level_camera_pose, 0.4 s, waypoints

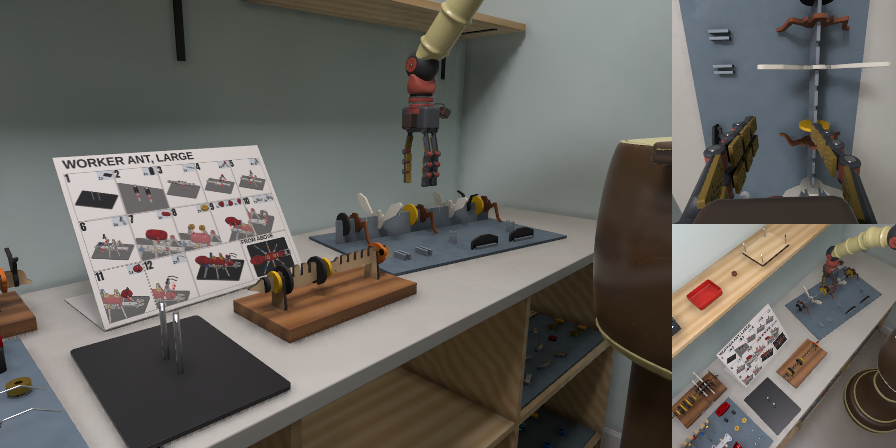R 214 167 1261, 0 100 -1, -54 0 84, 69. Base. Camera 338, 0 23 97, 100 0 0
R553542565500600499446500584069 B500500500

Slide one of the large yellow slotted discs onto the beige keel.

R549547578500600500448500585069
